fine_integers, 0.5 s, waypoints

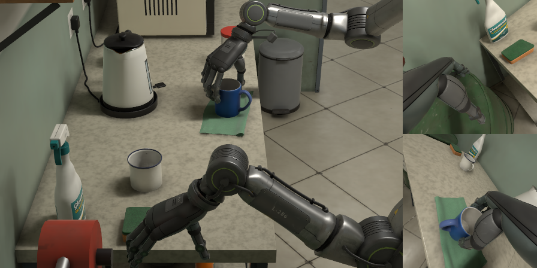R 604 -486 970, 0 0 -100, 77 64 0, 72, tips 17 9 148, 25 100 149, 5 99 149, -15 91 145, -33 94 130. L 729 265 1012, 0 0 -100, -100 0 0, 114, tips 18 13 147, 25 -124 148, 5 -124 149, -15 -125 145, -33 -123 122. Camera 633 1279 1932, 2 -85 -53, -100 -2 -2
60375,-48614,97032,-13297,-28452,17,7229,1750,903,14797,2525,9959,14905,491,9864,14933,-1503,9127,14479,-3282,9361,12978,72863,26490,101236,22219,-22205,-41,11420,1790,1258,14702,2510,-12407,14843,475,-12448,14911,-1494,-12525,14467,-3342,-12297,12238

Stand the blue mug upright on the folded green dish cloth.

60355,-48617,97127,-13298,-28453,26,9342,1776,-249,14794,2539,11217,14915,489,11115,14936,-1508,11130,14479,-3196,10889,12888,72842,26483,101257,22219,-22205,-16,11420,1790,1258,14702,2510,-12407,14843,475,-12448,14910,-1495,-12525,14467,-3342,-12297,12238
